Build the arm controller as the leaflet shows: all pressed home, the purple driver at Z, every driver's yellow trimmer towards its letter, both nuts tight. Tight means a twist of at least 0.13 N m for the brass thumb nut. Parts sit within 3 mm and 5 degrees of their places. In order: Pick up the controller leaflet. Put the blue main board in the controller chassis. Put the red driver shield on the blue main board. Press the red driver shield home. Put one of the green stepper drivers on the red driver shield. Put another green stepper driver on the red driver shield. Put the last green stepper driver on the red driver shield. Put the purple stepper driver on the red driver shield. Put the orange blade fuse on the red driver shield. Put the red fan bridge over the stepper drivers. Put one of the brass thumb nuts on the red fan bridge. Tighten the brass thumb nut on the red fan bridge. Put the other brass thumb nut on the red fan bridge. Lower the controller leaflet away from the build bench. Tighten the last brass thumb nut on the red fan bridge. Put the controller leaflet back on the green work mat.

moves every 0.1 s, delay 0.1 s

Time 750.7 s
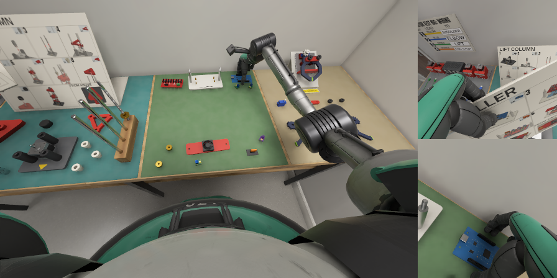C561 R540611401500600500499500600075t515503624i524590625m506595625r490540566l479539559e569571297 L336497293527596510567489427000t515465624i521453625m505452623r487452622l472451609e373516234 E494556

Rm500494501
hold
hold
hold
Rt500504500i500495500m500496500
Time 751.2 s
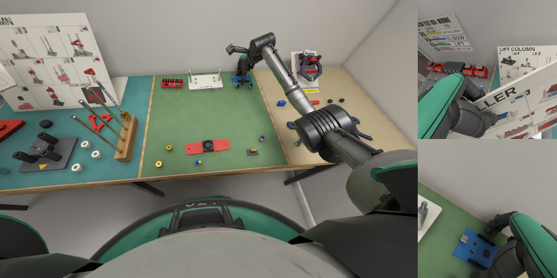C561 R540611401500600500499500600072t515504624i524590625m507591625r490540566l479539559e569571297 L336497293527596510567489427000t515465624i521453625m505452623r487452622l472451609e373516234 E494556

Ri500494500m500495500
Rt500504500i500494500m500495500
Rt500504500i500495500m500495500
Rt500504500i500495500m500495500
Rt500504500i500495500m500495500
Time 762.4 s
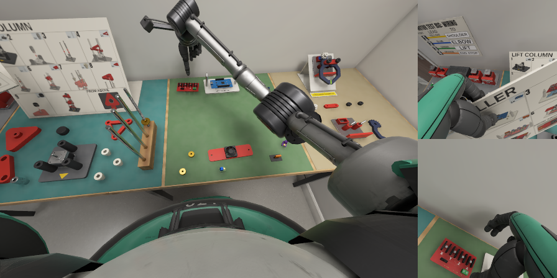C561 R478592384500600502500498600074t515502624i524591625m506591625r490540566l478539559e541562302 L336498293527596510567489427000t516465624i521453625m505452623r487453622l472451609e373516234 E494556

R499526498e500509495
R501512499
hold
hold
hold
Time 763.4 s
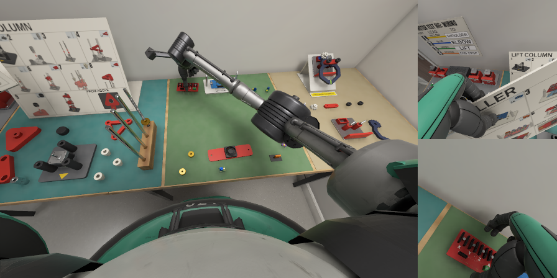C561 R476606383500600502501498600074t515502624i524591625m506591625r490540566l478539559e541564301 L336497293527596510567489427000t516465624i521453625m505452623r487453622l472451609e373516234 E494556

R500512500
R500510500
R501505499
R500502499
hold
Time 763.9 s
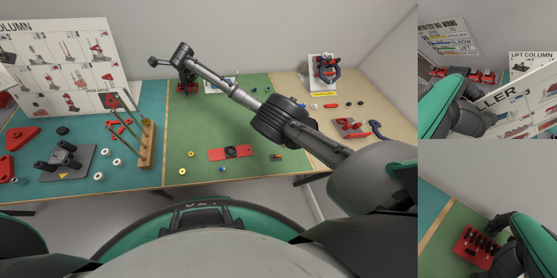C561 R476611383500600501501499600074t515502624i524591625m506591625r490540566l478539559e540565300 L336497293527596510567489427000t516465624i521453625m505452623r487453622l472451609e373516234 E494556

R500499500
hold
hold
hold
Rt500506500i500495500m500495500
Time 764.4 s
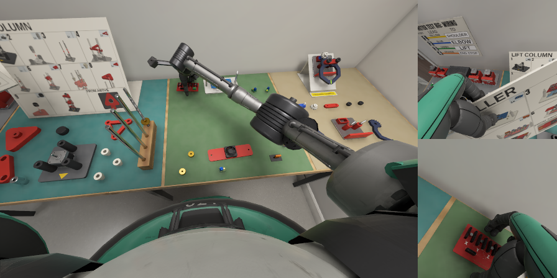C561 R476611383500600502501498600074t515502624i524591625m506591625r490540566l478539559e540565300 L336497293527596510567489427000t516465624i521453625m505452623r487453622l472451609e373516234 E494556

hold
Rt500506500i500495500m500495500
Rt500505500i500495500m500495500
Rt500505500i500495500m500495500
Rt500505500i500495500m500495500
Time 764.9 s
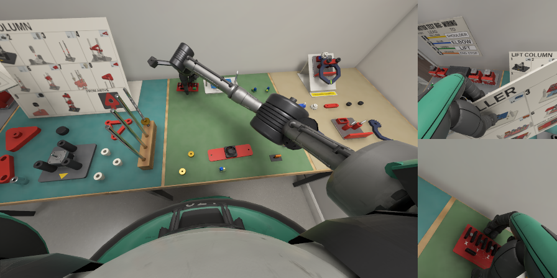C561 R476611383500600502501498600059t515510624i523584625m506584626r490540566l478539559e540565300 L336497293527596510567489427000t516465624i521453625m505452623r487453622l472451609e373516234 E494556

Rt500504500i500495500m500495500
Rt500499500i500495500m500498500
Rt500504500i500499500m500498499
Rt500511499i500497500m500496499r500500497l501500498
Rt501517498i500495499m500494498
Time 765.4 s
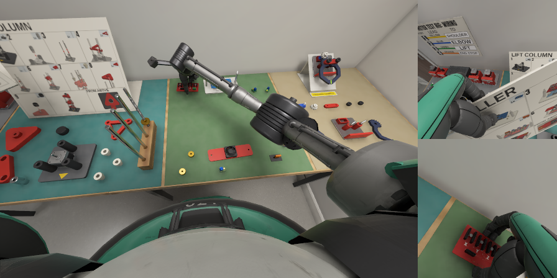C561 R476611383500600502501498600053t515513624i524580625m506580625r490540565l478539559e540565300 L336497293527596510567489427000t516465624i521453625m505452623r487453622l472451609e373516234 E494556

Rt501515498m500494499r500500497l501500497 Li497518490r500501500
R501498500t501515498i499492499m500492498r500500497
R501494500m500492499l501500498
R501486499r500500497l500500498 Lr501503499
R500476499l500500498
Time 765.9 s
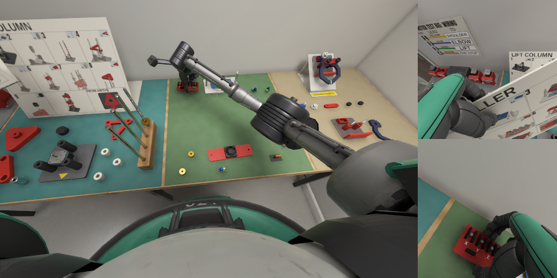C561 R476609383500600502501498600051t515514624i523580625m506580625r490540560l479540555e541565301 L336497293527596510567489427000t516465624i522453624m505452623r487452623l472451609e373516234 E494556

R501463500r500501497l500500498
R502449500500499500500
R515446502500498500500r500501498l500501498
R536456504500496500500e531490509
R553473505499495500500
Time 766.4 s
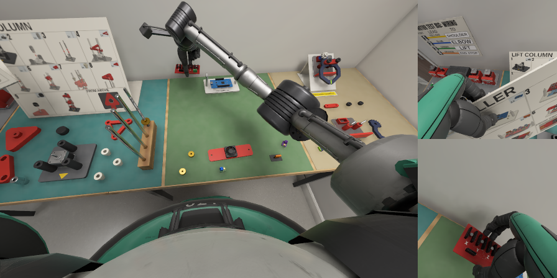C561 R483585384500600502498498600051t515514624i523580625m506580625r490541557l479540552e548559305 L336498293527596510567489427000t516465624i522453624m505452623r488453623l472451609e373516234 E494556

R563488507499495500500r499501499l500501499
R564502507499495500500
R561513506500495500500
R545518503500496500500
R521519501
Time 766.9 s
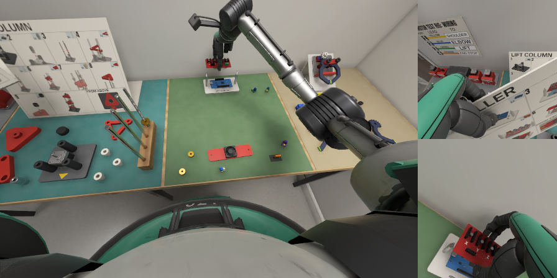C561 R514587387500600502489498599051t515514624i523580625m506580625r490542556l478541551e571564300 L336497293527596510567489427000t516465624i522453624m505452623r488453623l472451609e372516234 E494556

R505514500499499500500
hold
R500501500
hold
hold
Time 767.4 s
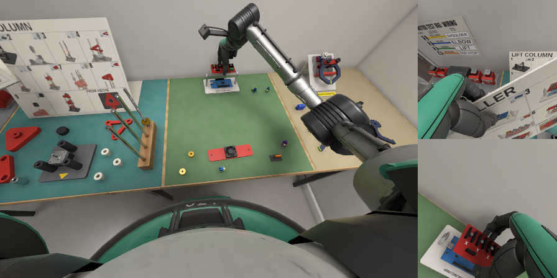C561 R515590387500600501488499599051t515514624i523580625m506580625r490542556l478541551e572566299 L336497293527596510567489427000t516465624i522453624m505452623r488453622l472451609e373516234 E494556

R500506500501500499500
R500513500
R500518499501499498500
R500518500
R501519500
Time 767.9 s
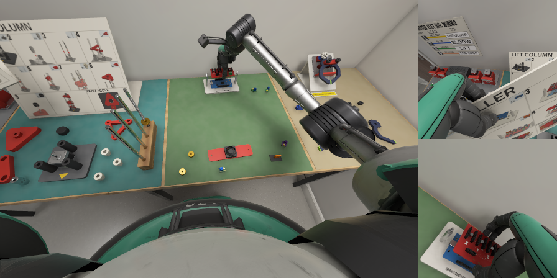C561 R515597387502600502487498599051t515514624i523580625m506580625r490542556l478541551e572568298 L336497293527596510567489427000t516465624i522453624m505452623r488453622l472451609e373516234 E494556

R500518500
R500513500e502502498
R500507500
hold
hold
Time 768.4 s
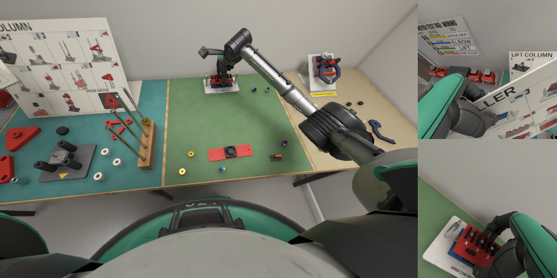C561 R515603387502600503487498599051t515514624i523580625m506580625r490542556l478541551e572569297 L336497293527596510567489427000t516465624i522453624m505452623r488453622l472451609e373516234 E494556

hold
R500501500
R499502500499500500500
R499503500498500500500
R500503500
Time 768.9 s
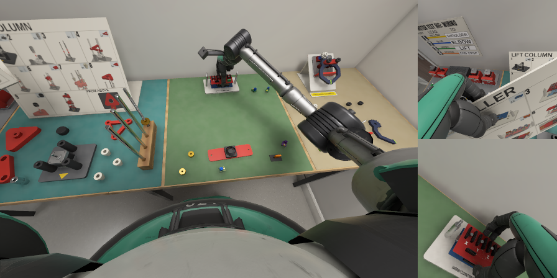C561 R515604387502600501487499599051t515514624i523580625m506580625r490542556l478541551e571569297 L336497293526596510567489427000t516465624i522453624m505452623r488453622l472451609e373516234 E494556

R500503500
R500503500
R500502500
hold
hold
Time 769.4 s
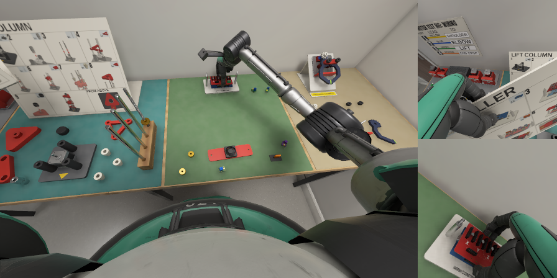C561 R515606388502600501487499599051t515514624i523580625m506580625r490542556l478541551e571569297 L336497293526596510567489427000t516465624i522453624m505452623r488453622l472451609e373516234 E494556

Rt501508499i500496500m500496499
Rt501500500i500500501m500499500
Rt500499500i500501500m500501500
Rt500499500i500502500m500502500
Rt500498500i500502499m500502500
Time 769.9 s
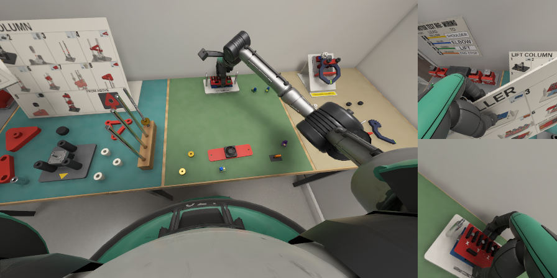C561 R515606388502600501487499599055t515511624i523581625m506581625r490542556l478541551e571569297 L336497293526596510567489427000t516465624i522453624m505452623r488453622l472451609e373516234 E494556

Rt500498500i500503500m500503500
Rt500492500i500508500m500508500r500500503l500499501
Rr500499504l501498505
Rt500495500r501497504l500499504
Rr500499505
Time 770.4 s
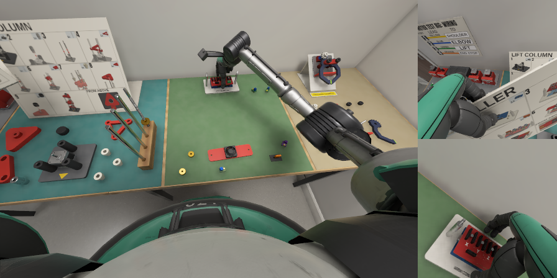C561 R515606388502600501487499599071t515504624i524590625m506590625r490540560l478540555e571569297 L336497293527596510567489427000t516465624i522453624m505452623r488453622l472451609e373516234 E494556

Rr500500504l500500502
Rr500501503
Rr500500502
R501500499r500500502l501500502
R501499499
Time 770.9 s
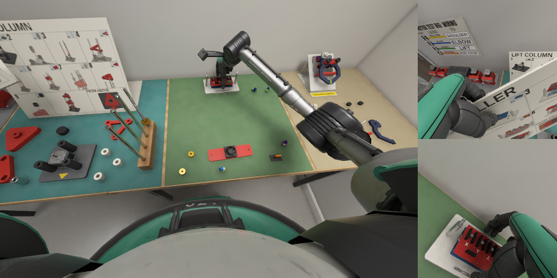C561 R515606388502600501487499599072t515503624i524590625m506590625r490540565l478540558e571569297 L336497293527596510567489427000t516465624i522453624m505452623r488453622l472451609e373516234 E494556

R501497500
R501492500500500501500l500499501
R501488500
R501487500500500501500
R501489500499501501500 Lt501479492i497519490r501503498
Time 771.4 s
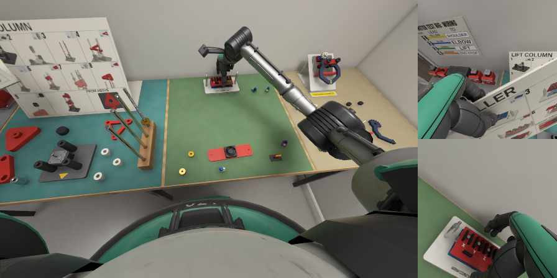C561 R515602388501600501487499599072t515503624i524590625m506590625r490540566l478539559e571568298 L336497293527596510567489427000t516465624i522453624m505452623r488453622l472451609e373516234 E494556

R501492500499501501500
R500496500500500501500
hold
hold
Lr500501499
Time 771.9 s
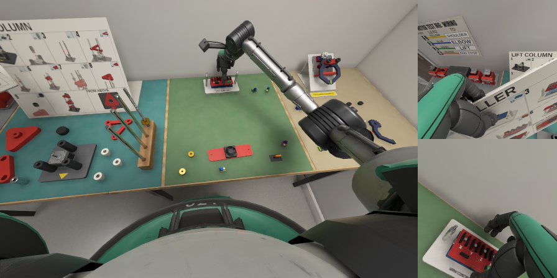C561 R515600388500600500488500599072t515503624i524590625m506590625r490540566l478539559e571568298 L336497293527596510567489427000t515465624i521453625m505452623r488453622l472451609e373516234 E494556

R500500499t500507500i500494500m500494500
R500500497t500512500i500488500m500489500
R501501496t500513500i500488500m500488500
R501501495t500512500i500488500m500488500
R501500495t500510500i500488500m500488500
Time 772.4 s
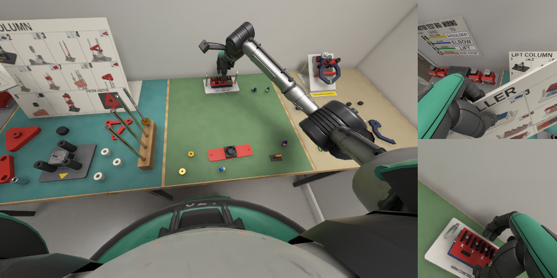C561 R515600386500600500488500599044t515517624i524576625m506576626r490540566l478539559e572569297 L336497293527596510567489427000t515465624i521453625m505452623r488453622l472451609e373516234 E494556

R501500496t500509500i500488500m500488500
R501502497t500509500i500495500m500494500
R500503499t500508500i500495500m500494500
R500504500t500502499m500497499
R500504500t500501500i500498500m500498500
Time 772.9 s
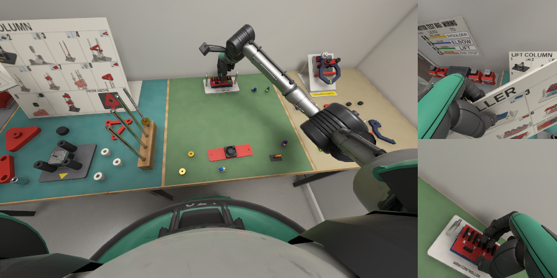C561 R515601385500600500488500599019t515530624i524564625m506563625r490540566l478539559e573570297 L336497293527596510567489427000t515465624i521453625m505452623r488453622l472451609e373516234 E494556

R500504500t500501500i500499500m500499500
R500505499t500506499i500497499m500497499r500500499l500501499
R501506499t501512497i499494499m500494498r500500497l501500497
R501508499t501513496i499493498m500493497l501501497
R501510499t500496501i500501500m500503501r500500501l500500502
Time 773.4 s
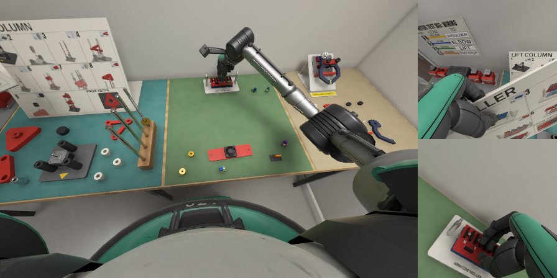C561 R515602386499600502488498599004t516540622i523561625m506557623r490540564l479539557e573570296 L336497293527596510567489427000t515465624i521453625m505452623r488453622l472451609e373516234 E494556

R501511498m500505502l500500502
R501500500500500500500i501503501
Rm500503501r500500501l500500501
Ri501502501
Ri500501501
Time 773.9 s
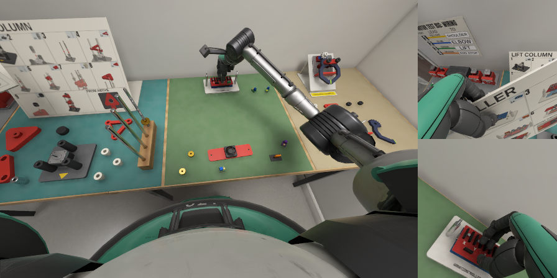C561 R515602386499600502488498599016t515531624i524562625m506562625r490540566l478539560e573570296 L336497293527596510567489427000t515465624i521453625m505452623r488453622l472451609e373516234 E494556

Lt503478492r500501500
hold
hold
R500499500
R500497500
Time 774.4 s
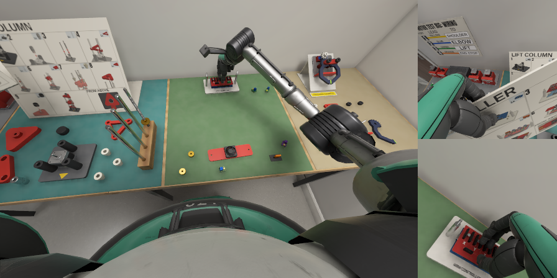C561 R515602386499600502488498599016t515531624i524562626m506563625r490540566l478539560e573570296 L336497293527596510567489427000t515465624i521453625m505452623r488452622l472451609e373516234 E494556

R501490500i500502500
R501482500i500500499
R501471500
R500464500i500499500
R500467501
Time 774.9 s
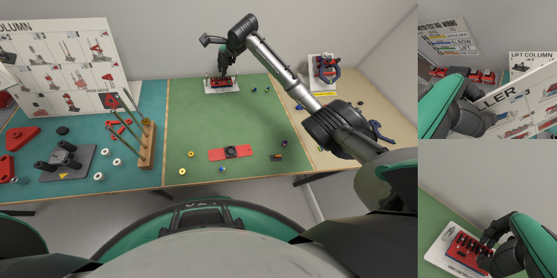C561 R515590386499600502488498599017t515531624i524563625m506563625r490540566l478539560e573566299 L336497293527596510567489427000t515465624i521453625m505452623r488452622l472451609e373516234 E494556

R500476501
R501487500
hold
R501499500
hold
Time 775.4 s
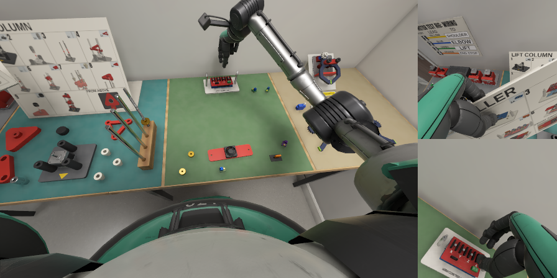C561 R515584386499600502488498599017t515531624i524562625m506563625r490540566l478539560e572564300 L336497293527596510567489427000t515465624i521453625m505452623r488452622l472451609e373516234 E494556

hold
Rt500496502i500507502m500496498
Rt499483503i498521503m499485486
Rt500469501i496532500m499482469
Rt500465498i492533497m500487459
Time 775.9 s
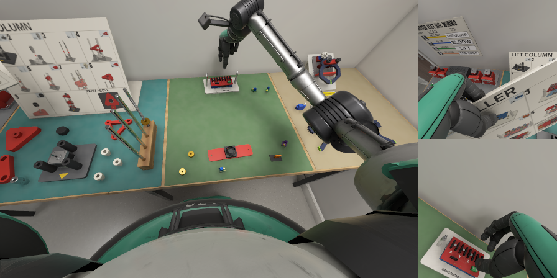C561 R515584386499600502488498599036t515514627i522584628m505547608r490540566l478539560e572564300 L336497293527596510567489427000t515465624i521453625m505452623r488452622l472451609e373516234 E494556

Rt501475497i495521496m501497470
Rt500486497i496511497m501499486
Rm501499494
Rm500500496
Rm500501497
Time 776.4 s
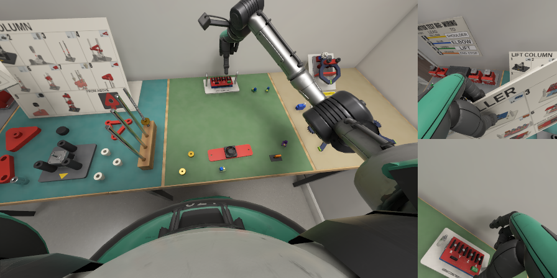C561 R515584386499600502488498599072t515488623i515606624m506543576r490540566l478539560e572564300 L336497293527596510567489427000t515465624i521453625m505452623r488452622l472451609e373516234 E494556

R503499499500499500500t500502501i500492502
R516497497500495500500t500508502i500486502
R533494494499490500500t500512501i500484501
R549495491499485500500t500513501i500488500
R559498489499481500500t500509500i500489500
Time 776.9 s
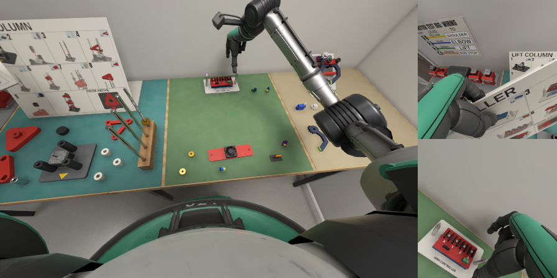C561 R528582384499600501474499597052t515499626i515588625m506544575r490540566l478539560e583564296 L336498293527596510567489427000t515465624i521453625m505452623r488452622l472451609e373516234 E494556

R563506489499481500500i500488500e545495476
R560516491499482500500t500503498i500488500e538496475
R543534494499487500500t500508500i500490500
R523548497499492500500t500511500i500495500
R508543499500496499500t500511500i500497500
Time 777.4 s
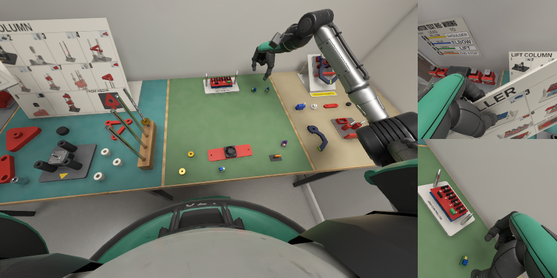C561 R553596380500600500448500586032t515511625i516572626m506544575r490540566l478539560e598566285 L336497293526596510567489427000t515465624i521453625m505452623r488452622l472451609e372516234 E494556

R502526500500498499500t500510500
R500512499500499500500t500499500i500497500
Rt500504499i500493498m500500498r500500499l501500499
Rt500504500i499500500m500500499r500500499l501500500
Rt500505500r500499500
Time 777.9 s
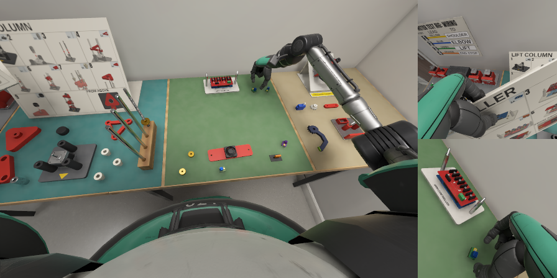C561 R553603380500600500447500585021t515520624i516567625m506544573r490540566l479539559e598568283 L336497293527596510567489427000t515465624i521453625m505452623r488452622l472451609e373516234 E494556

R500501500t500502500i500501500m500500501r500500501
R499506499500498500500t500502500i500501500
R498511497500497500500
R498515497500498500500
R499516498
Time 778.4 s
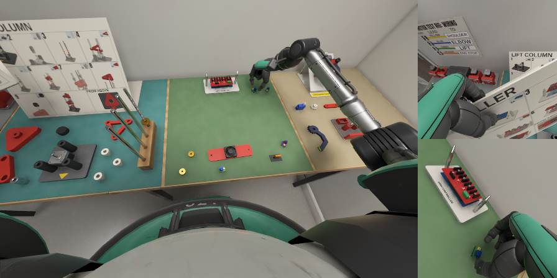C561 R553607379500600500444500583019t515523624i515570625m506544574r490540567l479539560e598569282 L336497293527596510567489427000t515465624i521453625m505452623r488452622l472451609e373516234 E494556

R500513499
R500507500
R500503500
hold
hold
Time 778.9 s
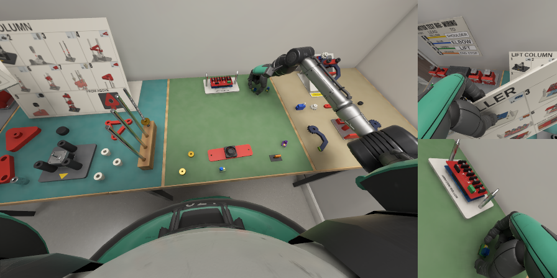C561 R553611379500600500444500583019t515523624i515570625m506544574r490540567l479539560e597570282 L336497293527596510567489427000t515465624i521453625m505452623r488452622l472451609e373516234 E494556

hold
R500498500t500505500i500495500
hold
R500499500500499500500t500505500i500495500
Rt499505500i500495500
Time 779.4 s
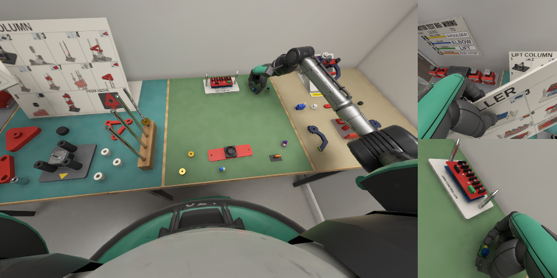C561 R553611379500600500444500583012t516528624i515565625m506544574r490540567l479539560e597570282 L336497293527596510567489427000t515465624i521453625m505452623r488452622l472451609e373516234 E494556

Rt499504500i500495500 Li498518491r500502499
R501499499t499504500i500494500
R501496499t500502499i500497499r500500499
R500492499500499500500t501507498i501493498m500500498r500500498l500500499
R499483500500493500500t502512496i502490496m500500497r500500497l500500497
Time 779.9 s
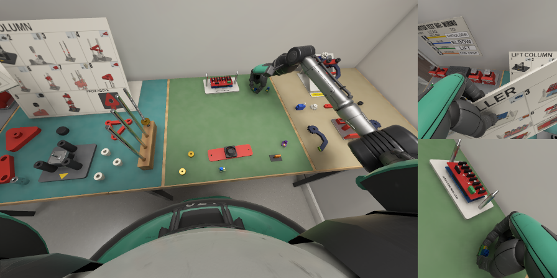C561 R553609378500600500443500582007t515530624i515561626m506544574r490540566l479539559e597570282 L336497293527596510567489427000t515465624i521453625m505452623r487453622l472451609e373516234 E494556

R498477499500486500500i502490497m500500497r500500497
R496481495500479500500t501512497i501489497m500500497r500500497l501500497
R493488490500473500500i501490497m500500497r500500497
R490493487499470501500m500500497r500500497l501501498
R490496485499470501500m500500497r500500497l500500498
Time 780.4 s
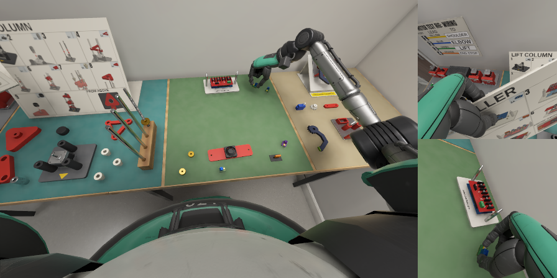C561 R549601375500600500415500552005t515532624i515560625m506544569r490540561l479540555e596566286 L336497293526596510567489427000t515465624i521453625m505452623r487453622l472451609e373516234 E494556

R490499484500470500500
R491501485500470500500m500500497r500501497l500500498
R491504486499470500500
R491506487499470500500m500500497l500501498
R491508488500470500500
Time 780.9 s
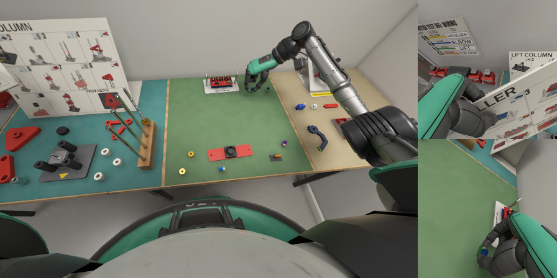C561 R544603367500600500400500498005t515532624i516560625m507544565r491541557l479540552e590564292 L336497293526596510567489427000t515465624i521453625m505452623r487453622l472451609e373516234 E494556

R491509488500470500500m500501498r499501499l500501499
R491510488500470500500
R492509488500471500500
R494507491500479500500r500502499l500501499
R497504494500488500500
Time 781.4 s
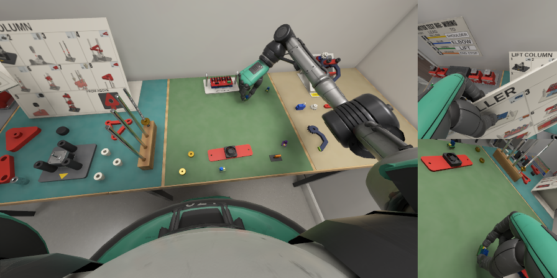C561 R540607361500600501414500448006t515532624i516560625m507545563r490542556l478541551e581563298 L336497293527596510567489427000t515465624i521453625m505452623r487453622l472451609e373516234 E494556

R499502497499494499500
hold
R500499500500500500500
hold
hold
